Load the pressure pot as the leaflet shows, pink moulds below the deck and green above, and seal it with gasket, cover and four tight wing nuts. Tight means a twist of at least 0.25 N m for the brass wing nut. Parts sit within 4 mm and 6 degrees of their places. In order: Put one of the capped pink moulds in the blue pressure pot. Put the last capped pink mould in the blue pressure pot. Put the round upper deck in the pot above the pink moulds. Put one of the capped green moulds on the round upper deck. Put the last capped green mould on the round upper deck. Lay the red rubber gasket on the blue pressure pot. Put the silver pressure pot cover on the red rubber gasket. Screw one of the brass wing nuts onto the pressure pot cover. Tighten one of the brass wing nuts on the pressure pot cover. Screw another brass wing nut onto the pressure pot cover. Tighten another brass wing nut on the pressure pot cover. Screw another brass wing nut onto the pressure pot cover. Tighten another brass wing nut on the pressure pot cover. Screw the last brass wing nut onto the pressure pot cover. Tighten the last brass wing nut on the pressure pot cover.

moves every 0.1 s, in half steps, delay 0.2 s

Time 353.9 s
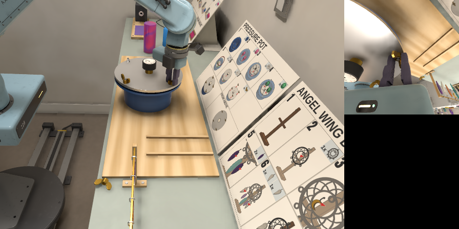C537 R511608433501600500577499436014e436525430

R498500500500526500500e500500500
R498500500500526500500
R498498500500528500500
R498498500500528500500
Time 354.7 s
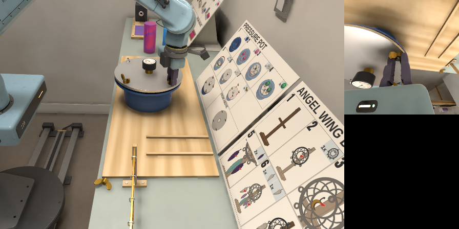C537 R511608433500600500544500410014e436525432

hold
hold
R500498500500512500500
R498498500500520500500
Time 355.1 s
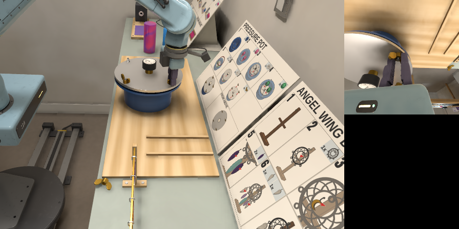C537 R511608432500600500533500406014e436525433

R498498500500516500500
hold
hold
R500498500500504500518
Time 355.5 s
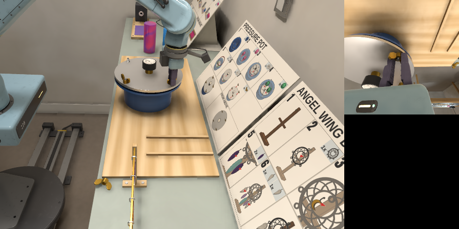C537 R511608432500600500526500403014e436525434

hold
hold
R498500502500500500500
hold
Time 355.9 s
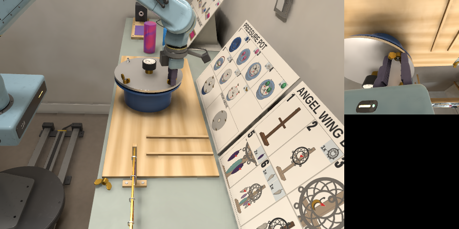C537 R511608432500600500524500403029e436525434

hold
R500498500500498500520
R500494500500494500500
R498484498500492500500
R498474496500490500500
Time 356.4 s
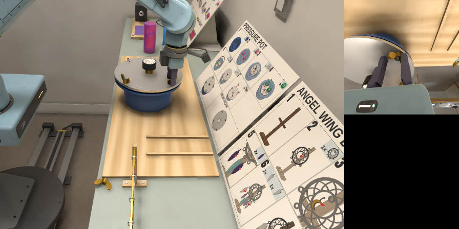C537 R511608432500600500524499403033e436525434

R495468491500488498500
R490468485502484496500
R479468471503480494500
R468470460503478490500
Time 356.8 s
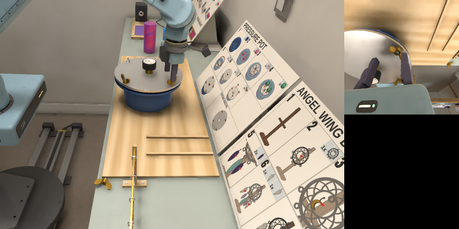C537 R510603431501600500532499405052e434522433

R459478451505474489500
R454484442508472487500
R453488436510470487500
R451490436510468487500
